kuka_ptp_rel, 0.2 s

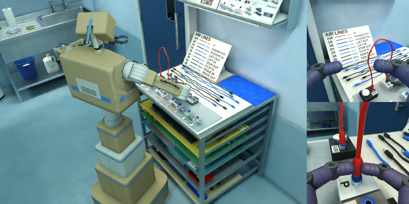R joints 45 35 -86 76 14 9 147, 535 -96 76, 64 73 -22, 75 -66 0, 6, tips 0 -12 131, 0 11 130. L joints 43 69 -38 121 -19 3 170, 481 201 377, 64 -77 -9, -77 -64 0, 41, tips 0 29 130, 0 -28 131. Torso joints 585. Base. Camera -917 -1150 1157, 62 53 -58, 59 -80 -10

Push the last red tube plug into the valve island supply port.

R: PTP_REL {A1 -0.64, A2 -0.74, A3 0.12, A4 -1.54, A5 0.33, A6 0.93, A7 -0.29}
R: GRIP(0.0)
